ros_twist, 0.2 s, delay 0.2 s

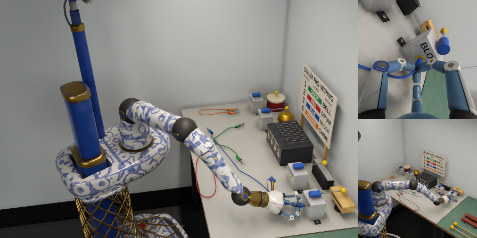R 446 -637 45, 84 -39 -37, -20 -87 45, 9, tips 0 -14 132, 10 6 132, -11 4 132. Base. Camera -483 -1414 1188, 41 75 -53, 86 -51 -6

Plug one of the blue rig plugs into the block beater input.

twist: {linear: {x: 0.000, y: 0.000, z: 0.000}, angular: {x: 0.00, y: 0.00, z: 0.00}}
gripper: {position: 0.000}
thumb: {thumb_x: 0.000, thumb_y: 0.000, thumb_z: 0.000}
index: {index_x: 0.000, index_y: 0.000, index_z: 0.000}
middle: {middle_x: 0.000, middle_y: 0.000, middle_z: 0.000}
cmd_vel: {linear: {x: 0.000, y: 0.000}, angular: {z: 0.00}}
